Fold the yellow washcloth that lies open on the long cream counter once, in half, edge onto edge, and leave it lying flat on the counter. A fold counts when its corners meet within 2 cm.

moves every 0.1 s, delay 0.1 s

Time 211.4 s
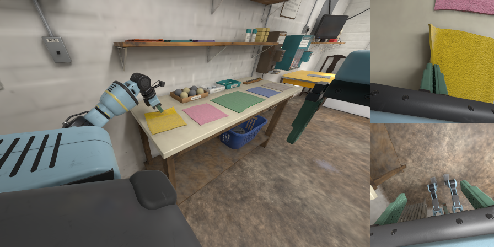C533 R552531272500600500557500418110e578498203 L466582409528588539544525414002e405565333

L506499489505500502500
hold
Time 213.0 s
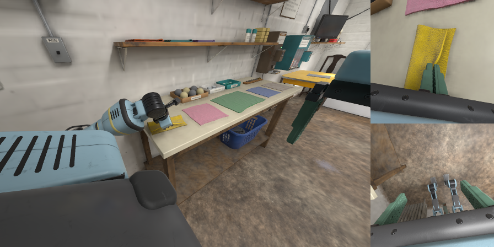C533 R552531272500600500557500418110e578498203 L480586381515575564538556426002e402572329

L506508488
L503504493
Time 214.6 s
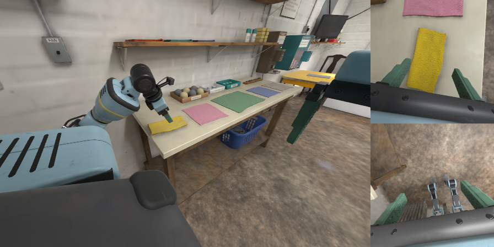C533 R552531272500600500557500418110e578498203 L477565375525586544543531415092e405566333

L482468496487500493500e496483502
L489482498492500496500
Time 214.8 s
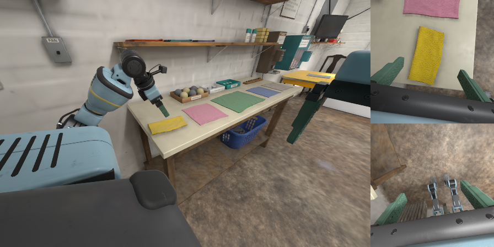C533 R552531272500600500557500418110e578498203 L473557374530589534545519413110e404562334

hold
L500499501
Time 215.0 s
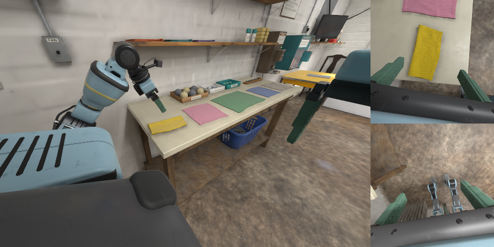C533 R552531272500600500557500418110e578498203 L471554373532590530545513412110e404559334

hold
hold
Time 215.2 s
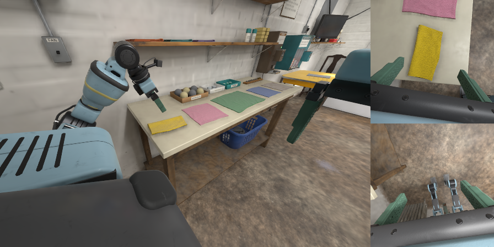C533 R552531272500600500557500418110e578498203 L471554374532590530545514412110e404559334

hold
hold
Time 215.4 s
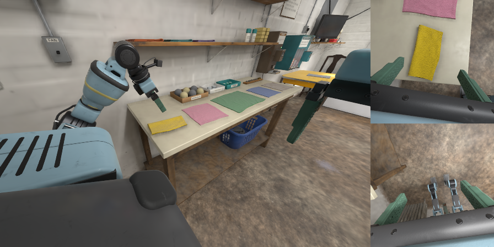C533 R552531272500600500557500418110e578498203 L471554374532590530545514412110e404559334

hold
hold
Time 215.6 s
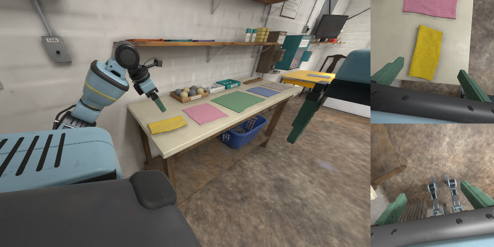C533 R552531272500600500557500418110e578498203 L471554374532590530545514412110e404559334

hold
hold
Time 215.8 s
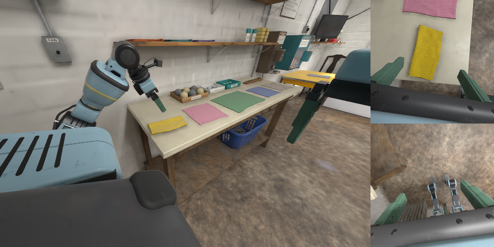C533 R552531272500600500557500418110e578498203 L471554374532590530545514412110e404559334

hold
hold
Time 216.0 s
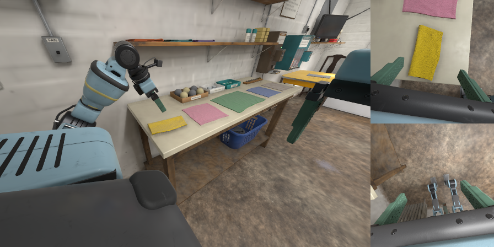C533 R552531272500600500557500418110e578498203 L471554374532590530545514412110e404559334

done
